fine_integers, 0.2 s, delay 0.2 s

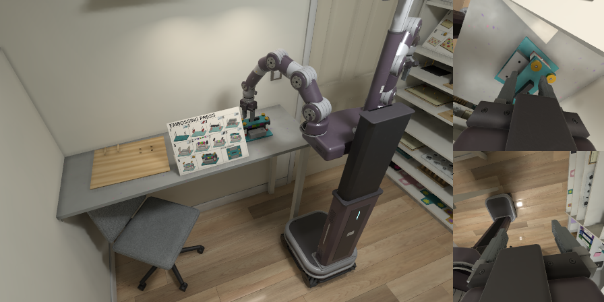R 230 -469 329, 0 -1 -100, 0 -100 1, 94. L 469 358 146, 0 0 -100, 87 50 0, 46. Base. Camera -842 918 1094, 73 -22 -65, -34 -94 -5
22972,-46911,32852,31360,20,-24,9374,46871,35827,14633,15739,27182,47,4623,0,0,0

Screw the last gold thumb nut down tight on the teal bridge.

22938,-46932,32850,31365,19,-6,9374,46112,32866,16219,19452,24669,93,5072,1,-8,0
